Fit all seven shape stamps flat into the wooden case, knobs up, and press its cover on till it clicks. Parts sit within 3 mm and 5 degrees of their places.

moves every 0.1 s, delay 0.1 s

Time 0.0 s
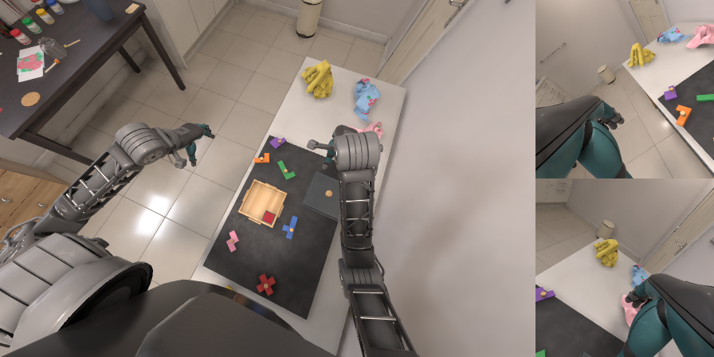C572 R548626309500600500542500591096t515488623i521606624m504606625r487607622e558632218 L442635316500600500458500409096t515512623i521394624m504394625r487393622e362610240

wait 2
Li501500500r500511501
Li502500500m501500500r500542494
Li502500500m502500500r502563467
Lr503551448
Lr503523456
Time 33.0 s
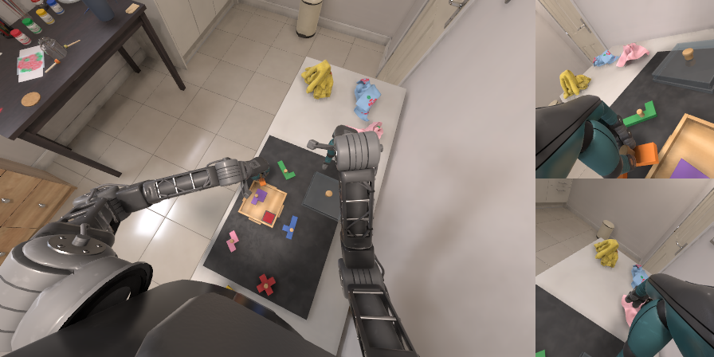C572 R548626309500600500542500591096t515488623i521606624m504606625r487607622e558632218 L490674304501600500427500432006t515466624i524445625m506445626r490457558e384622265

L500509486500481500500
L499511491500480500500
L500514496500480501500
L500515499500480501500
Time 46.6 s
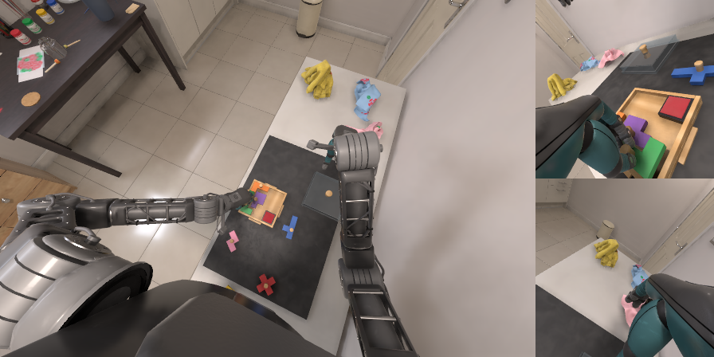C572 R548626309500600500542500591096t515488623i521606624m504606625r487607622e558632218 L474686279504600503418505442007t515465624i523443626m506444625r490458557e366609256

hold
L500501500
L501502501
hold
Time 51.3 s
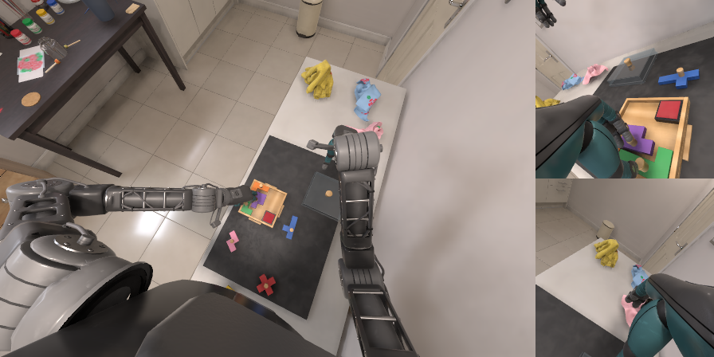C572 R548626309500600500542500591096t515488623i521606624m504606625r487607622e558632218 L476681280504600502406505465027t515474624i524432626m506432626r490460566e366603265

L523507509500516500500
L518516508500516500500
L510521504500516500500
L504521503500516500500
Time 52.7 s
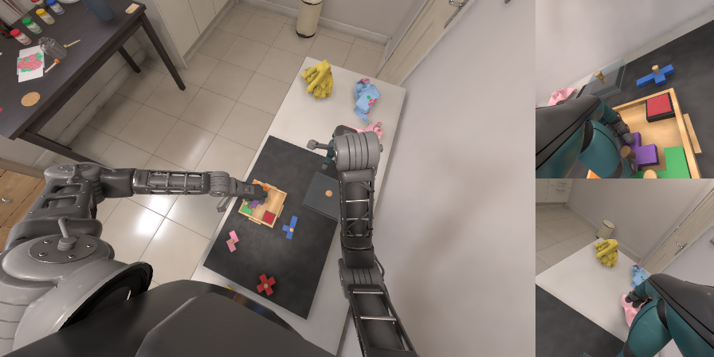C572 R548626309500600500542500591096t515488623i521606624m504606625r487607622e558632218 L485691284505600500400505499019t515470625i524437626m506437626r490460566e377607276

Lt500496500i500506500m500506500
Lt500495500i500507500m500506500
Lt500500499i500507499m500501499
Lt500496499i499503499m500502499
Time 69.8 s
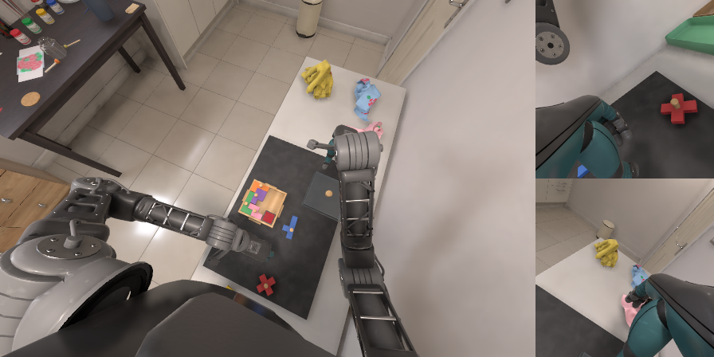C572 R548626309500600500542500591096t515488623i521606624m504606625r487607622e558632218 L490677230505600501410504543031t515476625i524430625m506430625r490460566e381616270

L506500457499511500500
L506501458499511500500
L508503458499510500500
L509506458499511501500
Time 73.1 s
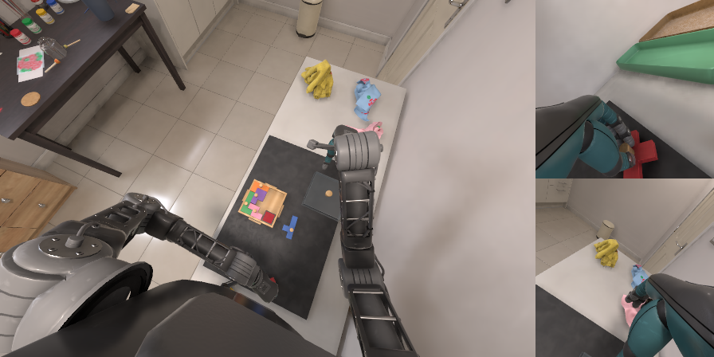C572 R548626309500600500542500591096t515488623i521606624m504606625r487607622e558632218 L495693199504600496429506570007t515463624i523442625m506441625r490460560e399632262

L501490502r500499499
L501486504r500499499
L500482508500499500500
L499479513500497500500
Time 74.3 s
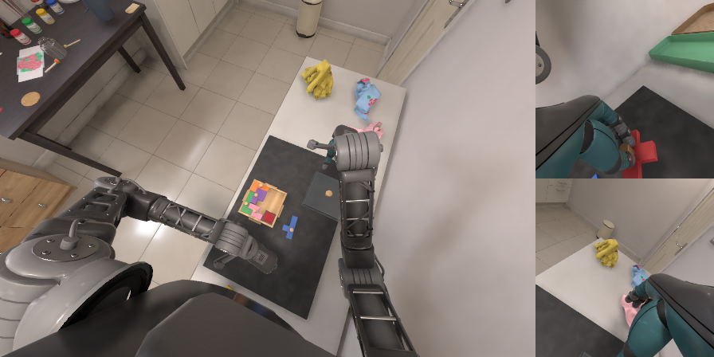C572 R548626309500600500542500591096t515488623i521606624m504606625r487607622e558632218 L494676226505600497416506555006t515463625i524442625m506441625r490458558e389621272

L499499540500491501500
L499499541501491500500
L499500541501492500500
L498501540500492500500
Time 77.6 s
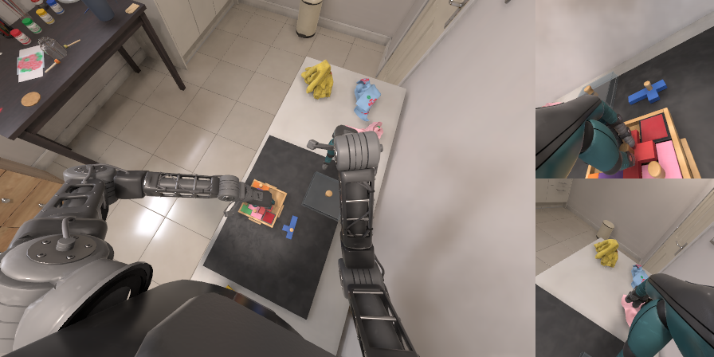C572 R548626309500600500542500591096t515488623i521606624m504606625r487607622e558632218 L493689277505600499401505509006t515463625i524442625m506441625r490458557e382611277

L500503500
L500503500
L500503500
hold
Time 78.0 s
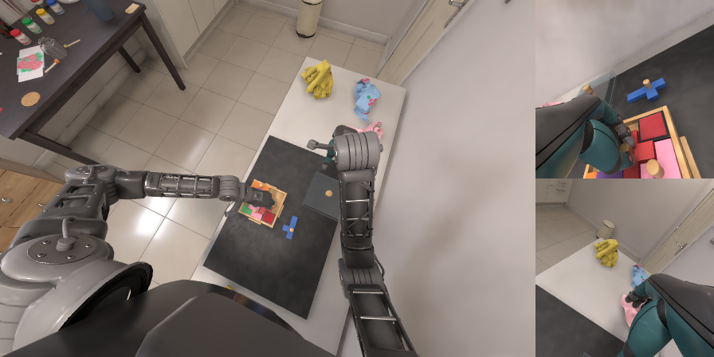C572 R548626309500600500542500591096t515488623i521606624m504606625r487607622e558632218 L493691277505600499401505509006t515463625i524442625m506441625r490458557e383612277

L500501500
hold
hold
L499499500500499500500
L498499500
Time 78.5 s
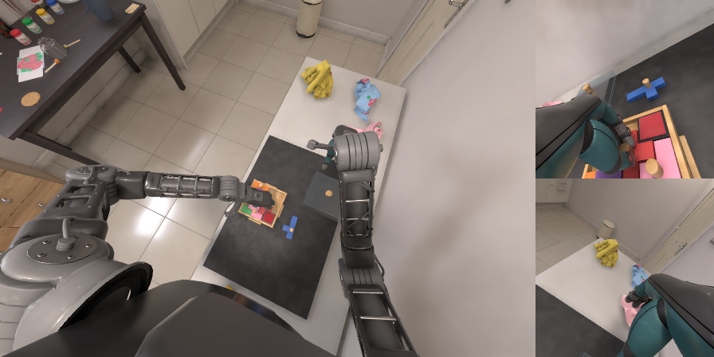C572 R548626309500600500542500591096t515488623i521606624m504606625r487607622e558632218 L493691277505600499401505509006t515463625i524442625m506441625r490458557e383612277

hold
Lt501495498m500503499
Lt500498500i500501500m500501500
Lt500501500i500499500m500499500
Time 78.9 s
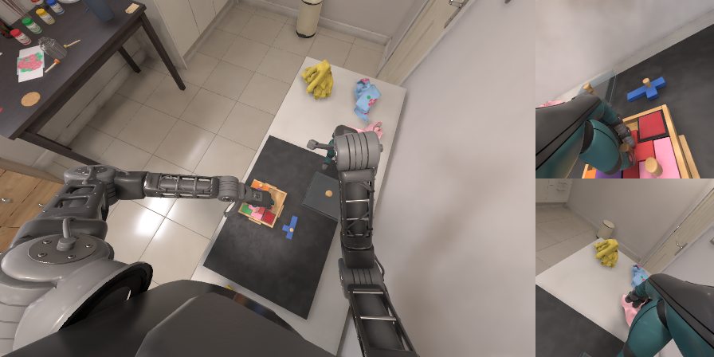C572 R548626309500600500542500591096t515488623i521606624m504606625r487607622e558632218 L492691277505600499400505508007t515463625i524442625m506441625r490458557e382612277

Lt500503500i500497500m500497500
Lt500505500i500495500m500495500
Lt500510500i500491500m500491500r500501504
Lt500507500i500494500m500495500r500501505
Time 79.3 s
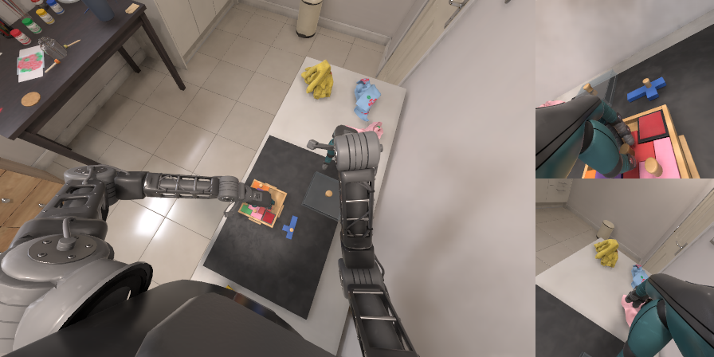C572 R548626309500600500542500591096t515488623i521606624m504606625r487607622e558632218 L492691277505600499400505508015t515467625i524438625m506436625r490458557e382612277

Li500497500m500499500r500501506
Lr500501505
hold
hold
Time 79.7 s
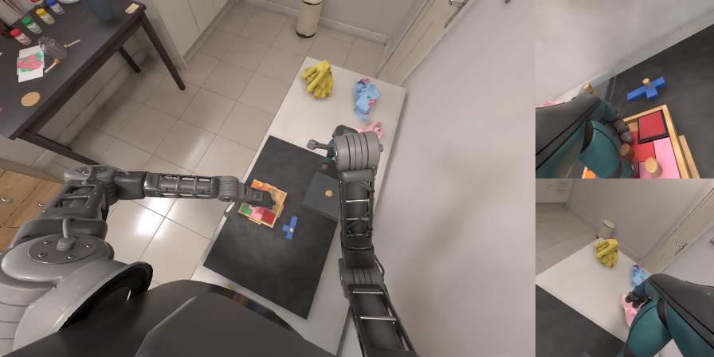C572 R548626309500600500542500591096t515488623i521606624m504606625r487607622e558632218 L492691277505600499400505508024t515473625i524433625m506433625r490460565e382612277

Lr500500501
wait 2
L500497500t500503500i499497500m500496500
L500493500
L500486500
L500481499i500499500
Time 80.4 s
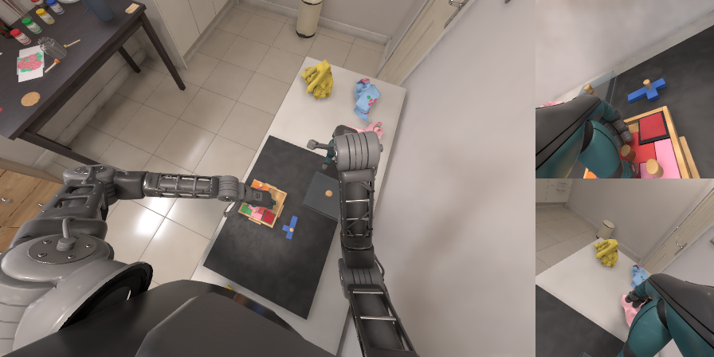C572 R548626309500600500542500591096t515488623i521606624m504606625r487607622e558632218 L492690277505600499400505508029t515475625i523431625m506431625r490460566e382611277

L504476496500499501500
L510476492
L521482483501498500500
L528491476
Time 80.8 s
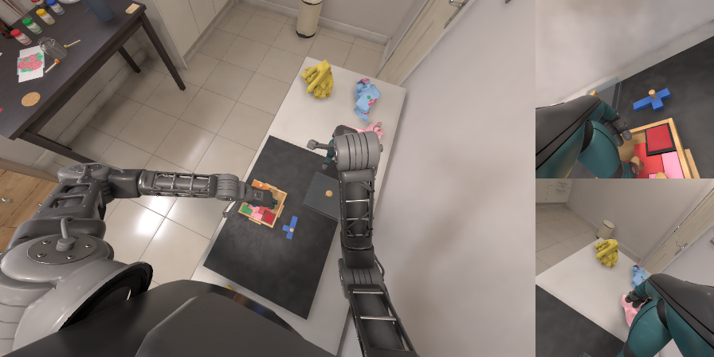C572 R548626309500600500542500591096t515488623i521606624m504606625r487607622e559632218 L494681275505600499400505507031t515476625i523430625m506430625r490460566e381610278

L532496472500498500500
L531499473
L532500473500498500500
L533502472
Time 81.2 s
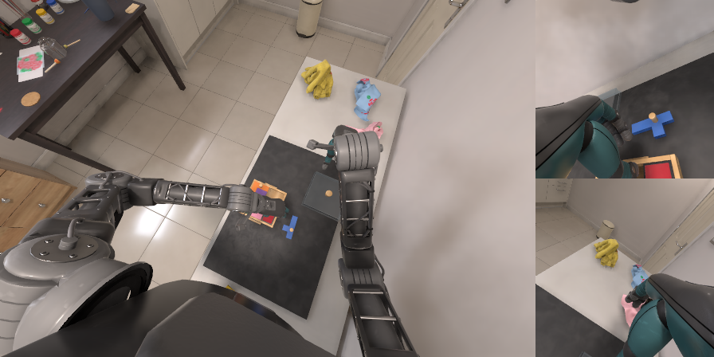C572 R548626309500600500542500591096t515488623i521606624m504606625r487607622e558632218 L506678265505600500400505505031t515476625i523430625m506430625r490460566e390620275

L533503471500498500500
L530507474
L522517481
L513526489500499499500
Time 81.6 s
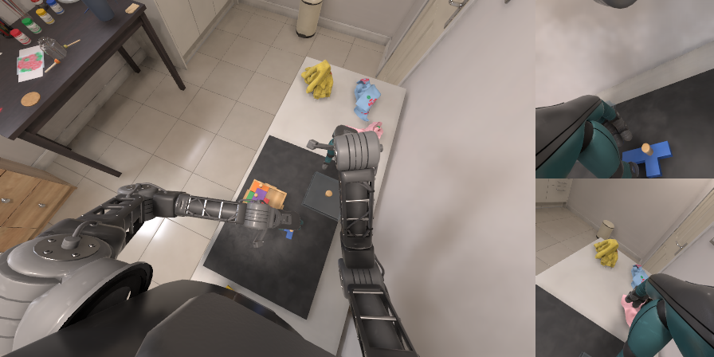C572 R548626309500600500542500591096t515488623i521606624m504606625r487607622e558632218 L519680254504600500400504502031t515476625i523430625m506430625r490460566e403630269

L505528495
L500524498
L499516500501500500500
L500510501
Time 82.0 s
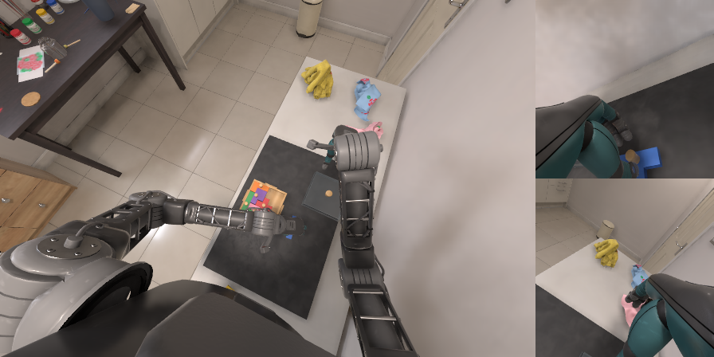C572 R548626309500600500542500591096t515488623i521606624m504606625r487607622e558632218 L522690251505600500400505501031t515476625i523430625m506430625r490460566e407634265

L500505500
hold
hold
hold
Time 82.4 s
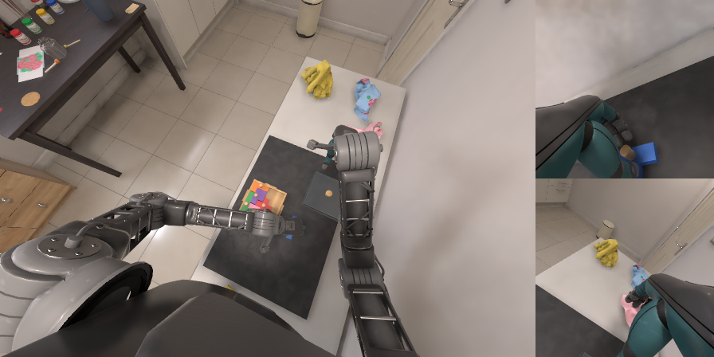C572 R548626309500600500542500591096t515488623i521606624m504606625r487607622e558632218 L522693251505600501400505501031t515476625i523430625m506430625r490460566e407634264

Lt500494500i500505500m500505500
hold
Lt500494500i500505500m500506500
Lt500495500i500505500m500506500
Lt500495500i500505500m500506500
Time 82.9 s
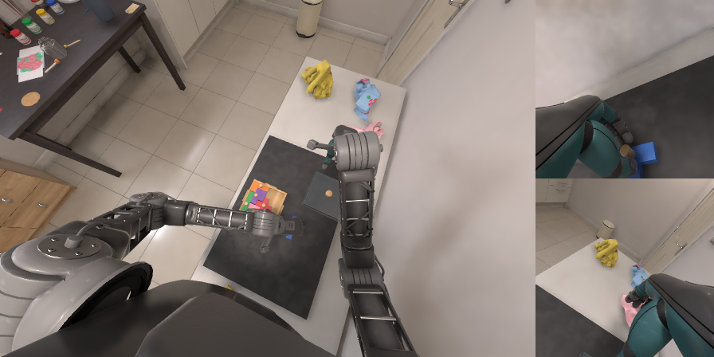C572 R548626309500600500542500591096t515488623i521606624m504606625r487607622e558632218 L522693251505600501400505501020t515470625i523435625m506435626r490460566e407634264

Lt500495500i500505500m500506500
Lt500494500i500506500m500506500
Lt500499500i500506500m500501500
Lt500498499i500502500m500502499
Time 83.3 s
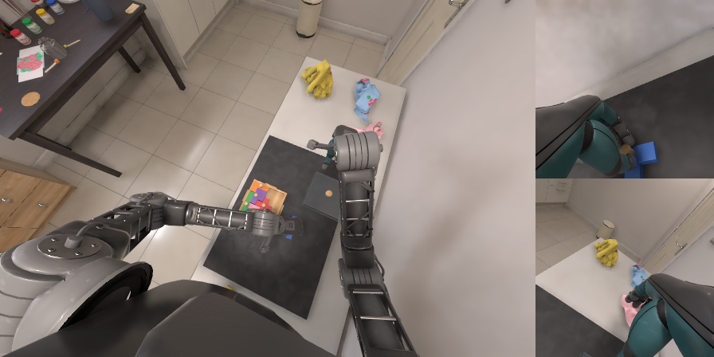C572 R548626309500600500542500591096t515488623i521606624m504606625r487607622e558632218 L522693251505600501400505501009t515465625i524441626m506441626r490460566e407634264

Lt501493498i499502499m500503498r500500499
Lt501492498r500500497
hold
Lr500500497
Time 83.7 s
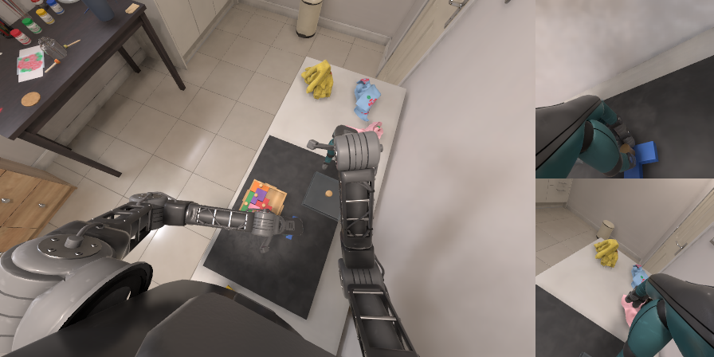C572 R548626309500600500542500591096t515488623i521606624m504606625r487607622e558632218 L522693251505600501400505501007t515464625i523442626m507442626r490460565e407634264

Li500503499r500499497
hold
hold
L500496500
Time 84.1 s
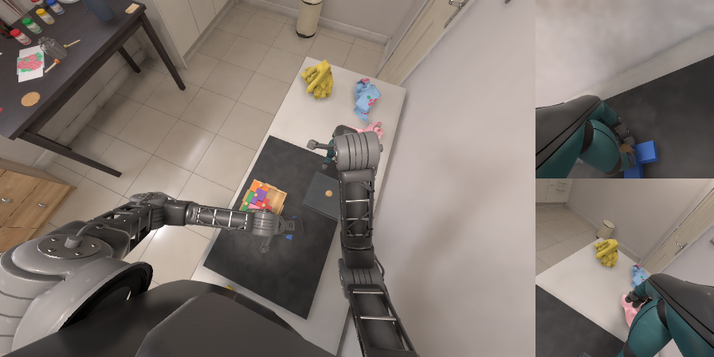C572 R548626309500600500542500591096t515488623i521606624m504606625r487607622e558632218 L522693251505600501400505501007t515464625i524442626m507442626r490459561e407634264

L500490501e500497506
L499482502
L498475505500501500500
L494471511500502500500
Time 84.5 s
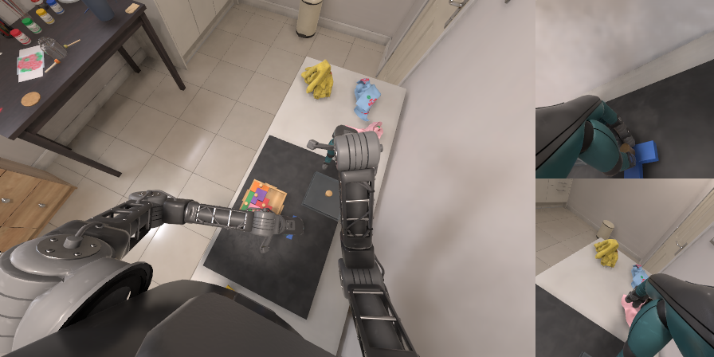C572 R548626309500600500542500591096t515488623i521606624m504606625r487607622e558632218 L522689251505600501400505501007t515464625i524442626m507442626r490459561e406633266

L491471518500502500500
L486477526500502500500
L483484530499502500500
L481492533499502500500m499504499r500499499
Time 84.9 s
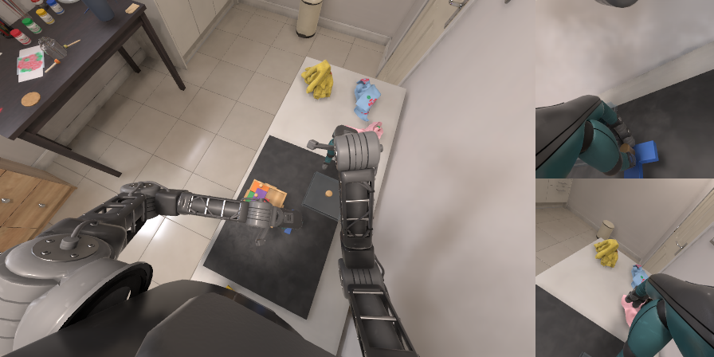C572 R548626309500600500542500591096t515488623i521606624m504606625r487607622e558632218 L519678258505600501400505504007t515464625i524442626m507442626r490459561e402628272

L481498534500502500500
L480504533500502501500
L482509531500502500500r500500499
L487517522500502500500
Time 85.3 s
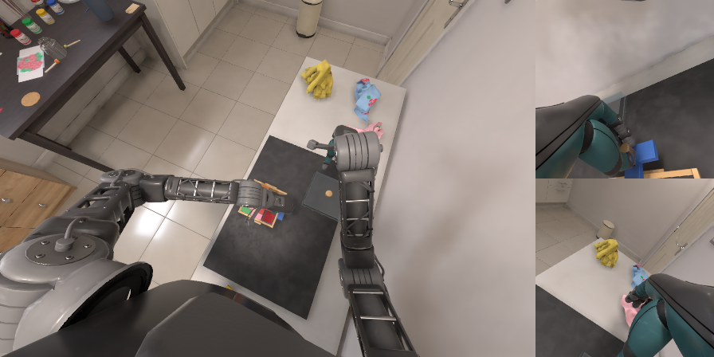C572 R548626309500600500542500591096t515488623i521606624m504606625r487607622e558632218 L511677271505600500400505507007t515464625i524442626m506443626r490458560e395620278

L493522511
L498520502
L500514500
L500507500
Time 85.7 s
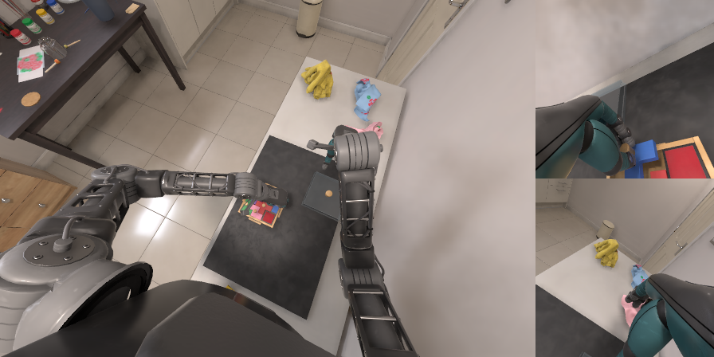C572 R548626309500600500542500591096t515488623i521606624m504606625r487607622e558632218 L507684277505600500400505509006t515464625i524442626m506443626r490458559e393618279

hold
hold
L500501500501501500500
L499502501
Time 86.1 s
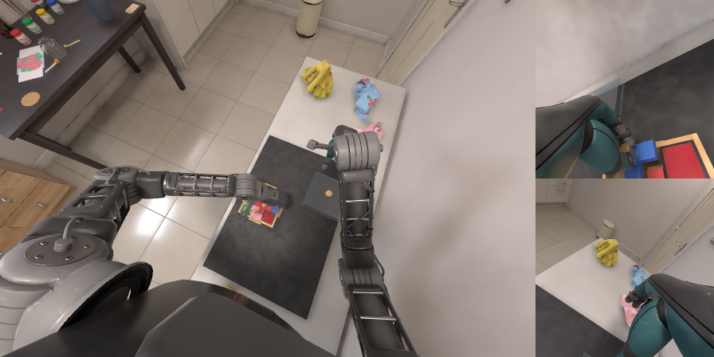C572 R548626309500600500542500591096t515488623i521606624m504606625r487607622e558632218 L507686277505600500400505509006t515464625i524442626m506443626r490458559e393619279

L499503501501501500500
L499503501501501500500
L499503501
L499503501501501499500
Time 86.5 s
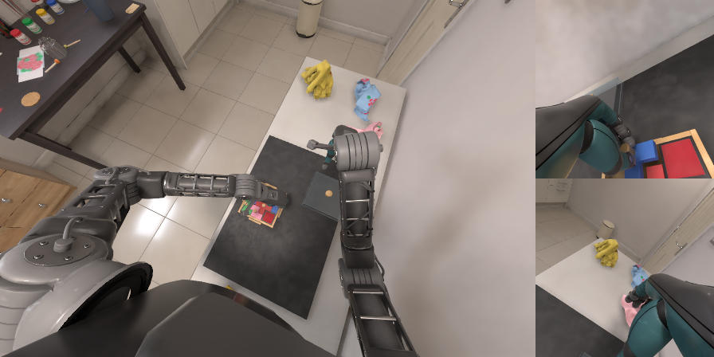C572 R548626309500600500542500591096t515488623i521606624m504606625r487607622e558632218 L507687277505600502401505510006t515464625i524442626m506443626r490458559e393618279

hold
hold
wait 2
L501501499t499494498i499504499m501503499
hold
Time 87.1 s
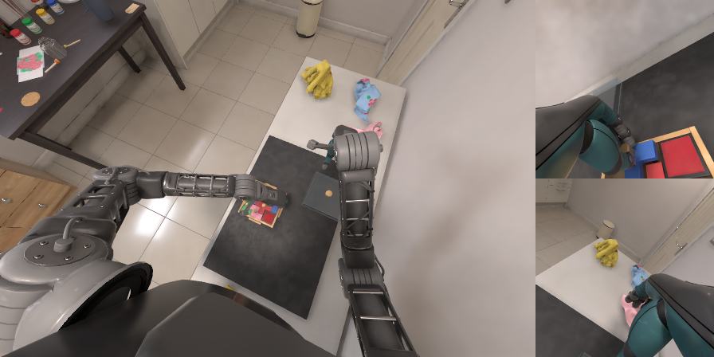C572 R548626309500600500542500591096t515488623i521606624m504606625r487607622e558632218 L507688278506600502401505511006t515464625i524442626m506443626r490458559e393618279

L501501499
L500502499
L500503499
L500503499
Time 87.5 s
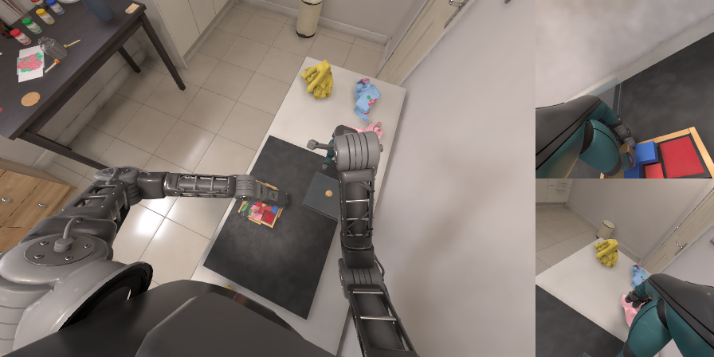C572 R548626309500600500542500591096t515488623i521606624m504606625r487607622e558632218 L507688277506600502401505511007t515464625i524443626m507442626r490458559e393619279

L500502500
L499503501t500493498i499503498
L500503500
L500503500
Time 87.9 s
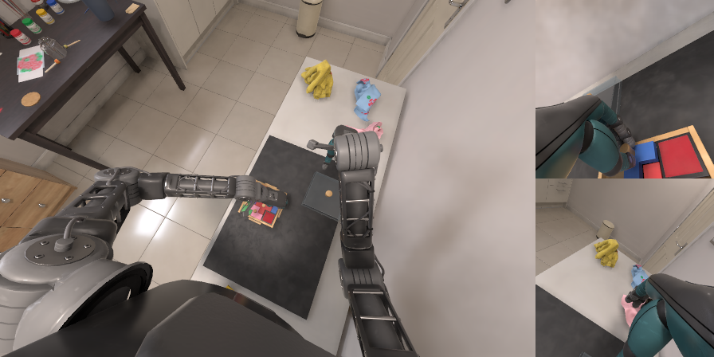C572 R548626309500600500542500591096t515488623i521606624m504606625r487607622e558632218 L507689277506600502401506511006t515464625i524443626m507443626r490458559e394619278

L500502499r500500499
L500503500
L500503500t501493498m499503498
L499503500t501492498i499504499
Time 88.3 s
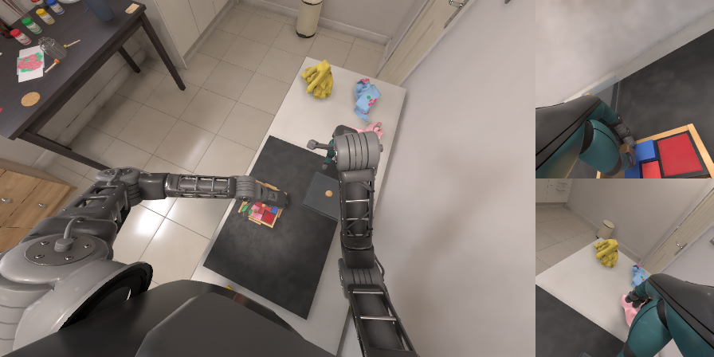C572 R548626309500600500542500591096t515488623i521606624m504606625r487607622e558632218 L507691277506600502401505511007t515464625i524442625m507443626r490458558e394619278

hold
hold
hold
L502500499t500494498
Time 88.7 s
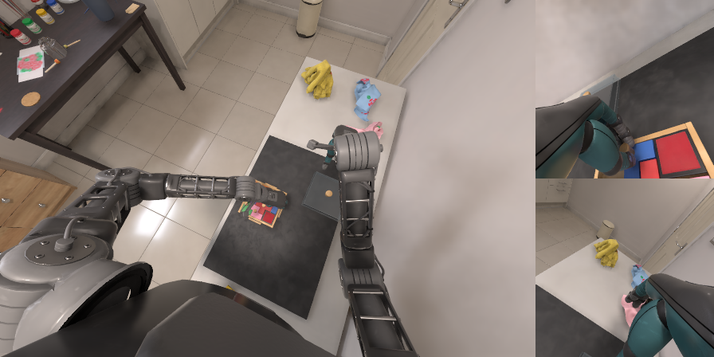C572 R548626309500600500542500591096t515488623i521606624m504606625r487607622e558632218 L507691277506600502401505511006t515463625i523442625m506442626r490458558e394619278

L503500498500499501500t500495499i499503499
Lr500500501
Lt500496499m500502499
Lt500498499i500501500m500501500r500500501
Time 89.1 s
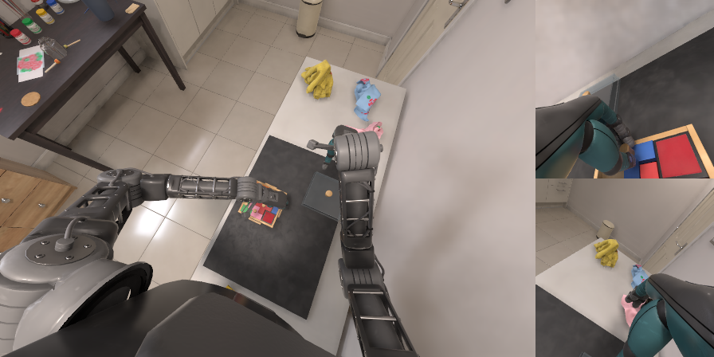C572 R548626309500600500542500591096t515488623i521606624m504606625r487607622e558632218 L507691277505600502401505510007t515464625i523442625m506443625r490458558e395620278

Lt500501500i500499500m500499500r500500499
Lt500503500i500497500m500496500r500500499
Lt500505500i500495500m500494500
Lt500509499i500491500m500491500r500501503
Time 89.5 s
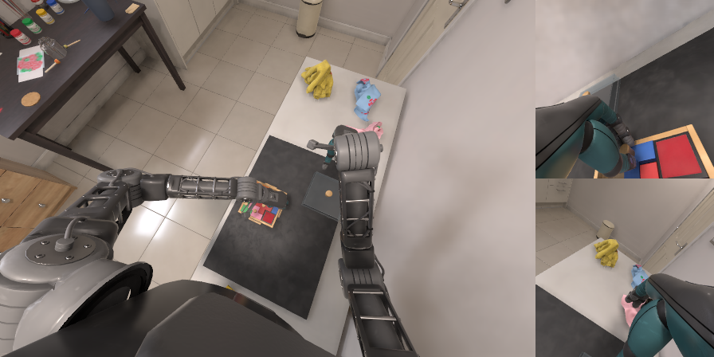C572 R548626309500600500542500591096t515488623i521606624m504606625r487607622e558632218 L507691277505600502401505510011t515467625i523440625m506440625r490458558e395620278

Lt500506500i500494500m500495500r500501505
Lr500501506
Lr500501505
hold
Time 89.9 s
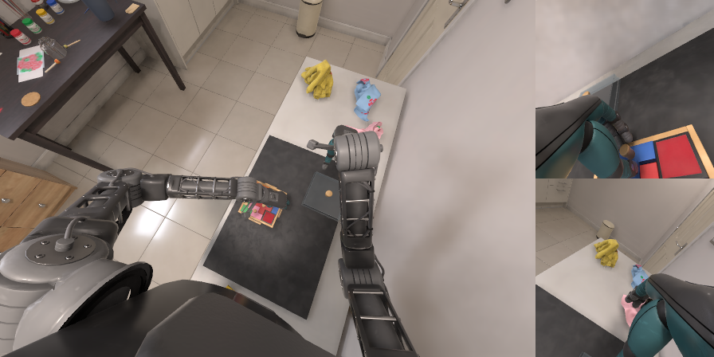C572 R548626309500600500542500591096t515488623i521606624m504606625r487607622e558632218 L507691277505600502401505510025t514473625i523433625m506434626r490459564e395620278

hold
L500498500t501503500i500497500m500496500
L500496500
L500493501
L500490501
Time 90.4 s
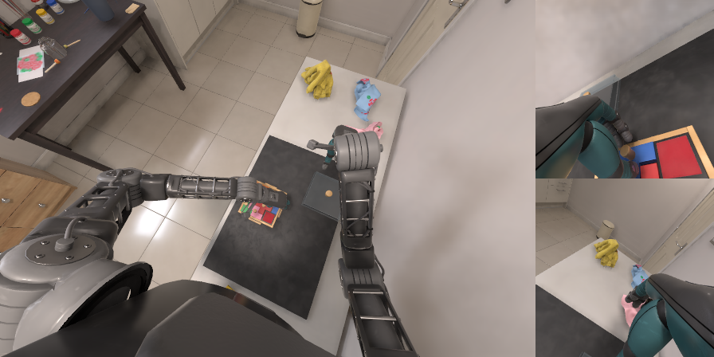C572 R548626309500600500542500591096t515488623i521606624m504606625r487607622e558632218 L507691277505600502401505510029t515475625i523431625m506431626r490460566e394620278

L500486500
L500482500
L500478500500501500500
L499476497500502500500
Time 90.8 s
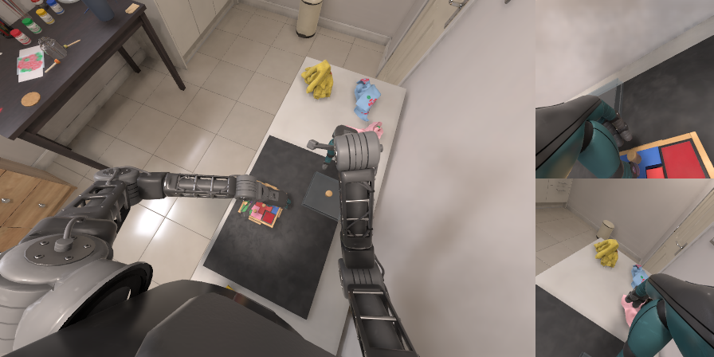C572 R548626309500600500542500591096t515488623i521606624m504606625r487607622e558632218 L507685277505600502401505510031t515476625i523430625m506430626r490460566e393619279

L494481487500504500500
L488488476500505500500
L482495467499505500500
L481498463499505500500
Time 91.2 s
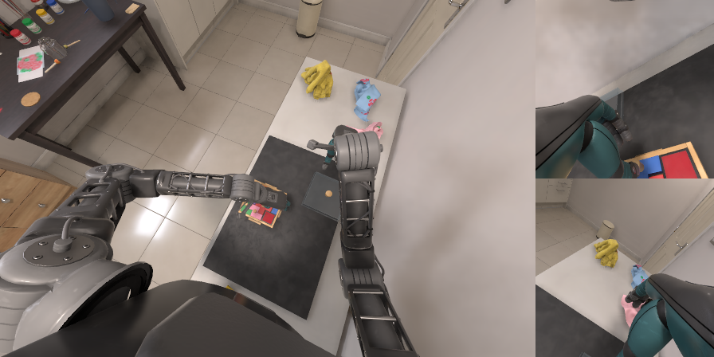C572 R548626309500600500542500591096t515488623i521606624m504606625r487607622e558632218 L505678272505600502401505515031t515476625i523430625m506430626r490460566e390616279

L480499463499506500500
L479498463500506500500
L477499463500506500500
L476499462499505500500
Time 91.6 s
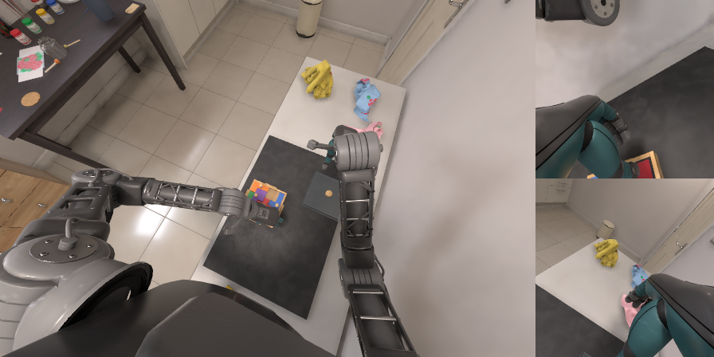C572 R548626310500600500542500591096t515488623i521606624m504606625r487607622e558632218 L497677257505600501403505523031t515476625i523430625m506430626r490460566e383614275

L477499462499505500500
L478499461499506500500
L479499462500506500500
L479499462500506501500
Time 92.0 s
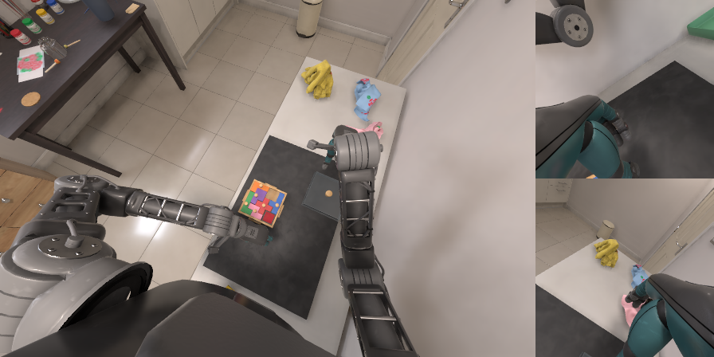C572 R548626309500600500542500591096t515488623i521606624m504606625r487607622e558632218 L487676242506600500405506530031t515476625i523430625m506430626r490460566e376612270

L479499462500506501500
L478500462499506500500
L478501462499505500500
L478501461499505500500e490495488
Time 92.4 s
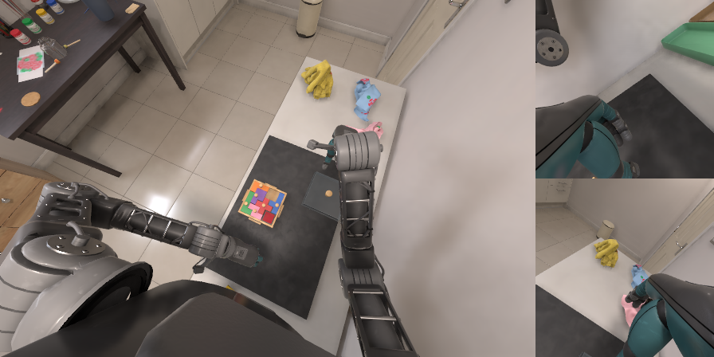C572 R548626309500600500542500591096t515488623i521606624m504606625r487607622e558632218 L479676226505600500408505538031t515476625i523430625m506430626r490460566e370610264

L479501461500506500500
L479501462500506500500
L478502461499506500500
L478503461499506500500
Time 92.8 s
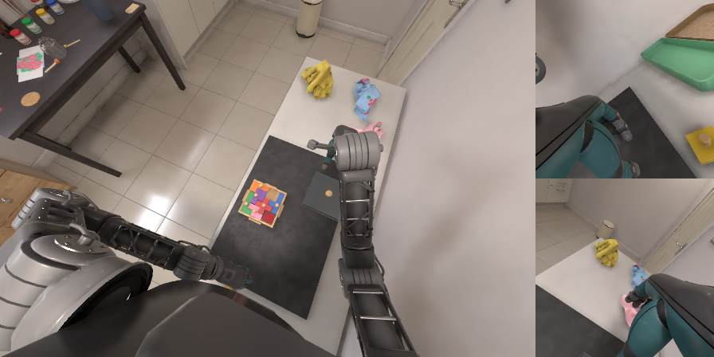C572 R548626309500600500542500591096t515488623i521606624m504606625r487607622e558632218 L470676211505600499411505545031t515476625i523430625m506430626r490460566e366608259

L478504462500506500500
L479506464500505500500
L483512471500505501500
L489519479499505501500
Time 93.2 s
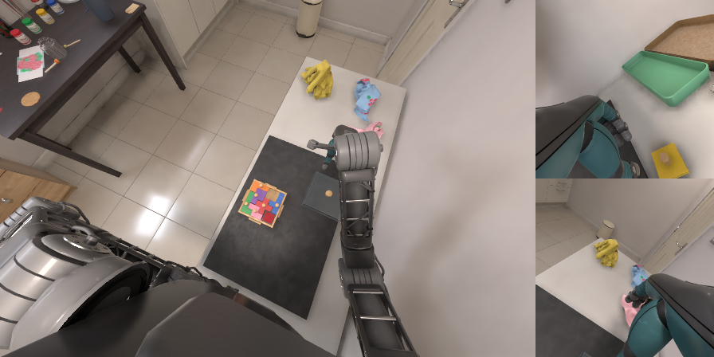C572 R548626309500600500542500591096t515488623i521606624m504606625r487607622e558632218 L461678195505600498415506552031t515476625i523430625m506430626r490460566e363606253

L496524490499505500500
L498526497
L499524500
L500521501
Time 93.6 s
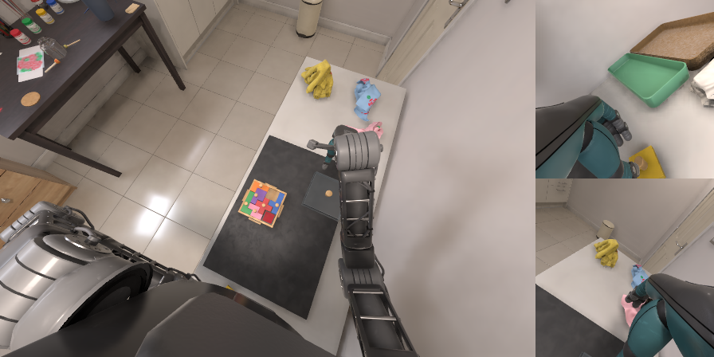C572 R548626310500600500542500591096t515488623i521606624m504606625r487607622e558632218 L458687190505600497418506557031t515476625i523430625m506430626r490460566e364609251

L501516501
L500512502
L499508501
L499505500
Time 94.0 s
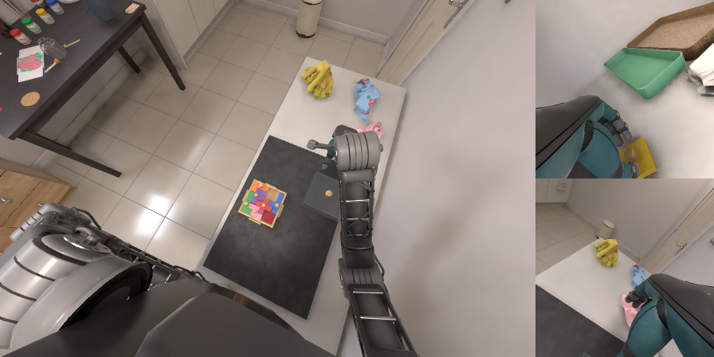C572 R548626309500600500542500591096t515488623i521606624m504606625r487607622e558632218 L458694190505600497418506557031t515476625i523430625m506430626r490460566e366612251

L500502499
hold
hold
Lt500492500i500505500m500506500
hold
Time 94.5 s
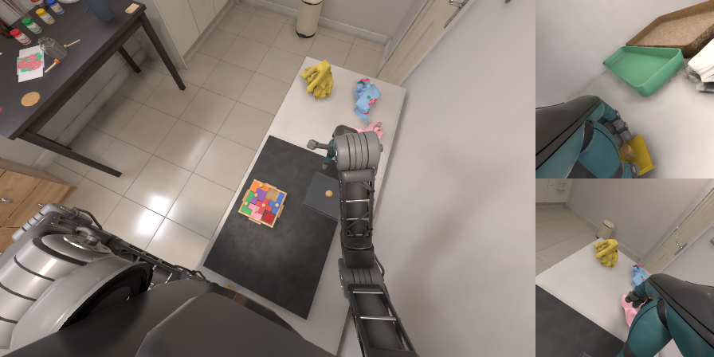C572 R548626309500600500542500591096t515488623i521606624m504606625r487607622e558632218 L457695190505600497418506557031t515476625i523430625m506430626r490460566e366612250

Lt500493500i500505500m500506500
Lt500494500i500505500m500506500
Lt500494500i500505500m500506500
Lt500494500i500505500m500506500
